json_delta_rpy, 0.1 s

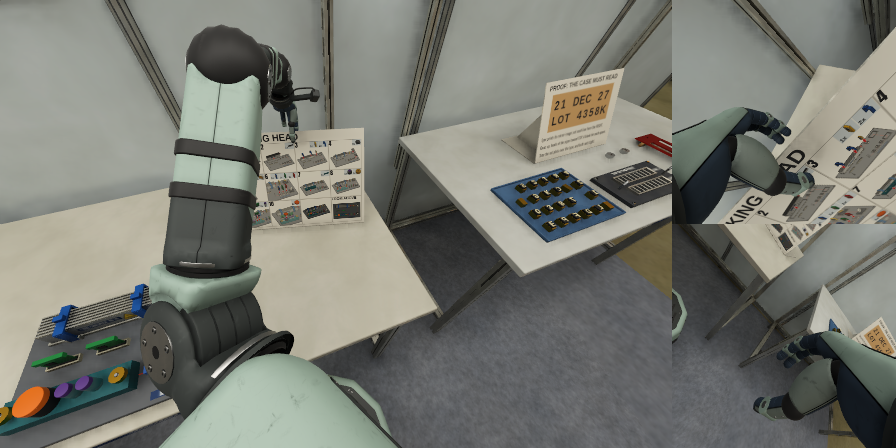R 322 -484 183, 0 0 -100, 57 82 0, 51, tips 12 8 104, 20 71 105, 5 71 105, -8 34 56. L 528 564 255, -14 -14 -98, -69 -70 19, 50, tips 13 -8 104, 20 -71 105, 5 -71 105, -9 -34 56. Base. Head 40 52. Camera 112 48 654, 47 40 -78, 64 -76 0

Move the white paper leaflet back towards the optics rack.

{"left": {"position": {"x": -1.1, "y": -1.0, "z": -2.3}}}
